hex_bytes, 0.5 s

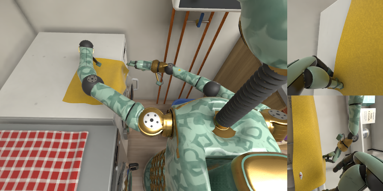R -48 575 573, -62 57 54, -75 -62 -21, 28, tips 13 11 104, 13 68 106, 5 37 62. L -301 572 610, -55 83 1, -15 -8 -99, 0, tips 14 -38 105, 14 -46 106, 5 -38 53. Camera 1439, 2 83 56, 100 -2 0

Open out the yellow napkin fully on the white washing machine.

7E066E6B87ED7F3804A4F8008008008008008008008008007C280E8268087D77C5FFF800800800800800800800800800
